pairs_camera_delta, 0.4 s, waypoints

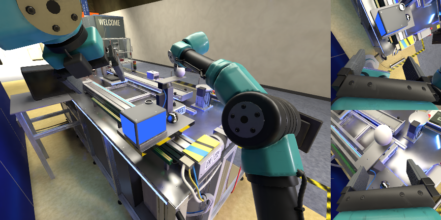R 102 -219 744, -8 16 98, 100 0 8, 94. L -157 -75 343, 11 46 88, 96 -29 3, 94. Camera 1530, 0 -89 -46

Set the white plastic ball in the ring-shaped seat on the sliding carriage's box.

R: position x=-11 y=-16 z=+123 rotation rx=+16.8 ry=+1.3 rz=-1.5 | L: position x=+0 y=+0 z=+0 rotation rx=+0.0 ry=+0.1 rz=+0.0
